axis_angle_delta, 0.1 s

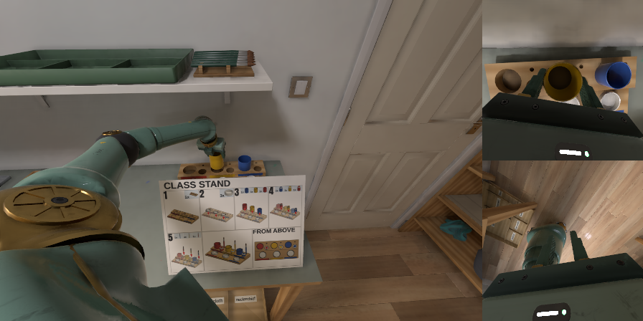R 361 -271 142, 5 0 -100, 0 -100 0, 30. L 540 585 120, 37 21 -91, 50 -86 0, 62. Base. Head 41 39. Camera 117 57 628, 58 51 -63, 66 -75 0

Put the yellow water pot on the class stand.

right position: 0.0 0.0 0.0
left position: 0.0 -0.1 -1.1; rotation: 0.47 -0.82 -0.33 0.1; gripper: 5.6
base: 0.0 0.0 0.0
